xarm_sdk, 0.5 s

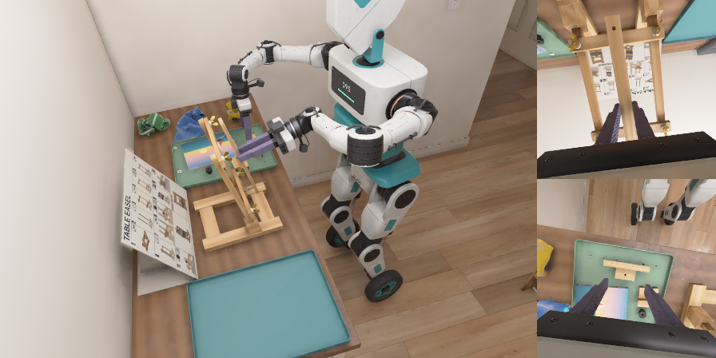R 437 -279 120, 0 0 -100, 15 99 0, 83. L 563 49 283, 97 -9 -23, 10 100 0, 27. Base. Camera 794 951 1042, -24 -69 -69, -91 40 -9
right.set_servo_cartesian([436.9, -279.5, 119.6, 179.9, 0.3, 171.3])
right.set_gripper_position(548)
left.set_servo_cartesian([562.5, 48.8, 283.5, 178.8, 76.7, 173.4])
left.set_gripper_position(177)
base.move(0.0, 0.0, 0.0)

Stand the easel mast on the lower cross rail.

right.set_servo_cartesian([437.0, -279.5, 119.6, 179.8, 0.3, 171.2])
left.set_servo_cartesian([568.6, 47.3, 282.9, 179.0, 76.7, 173.4])
left.set_gripper_position(0)
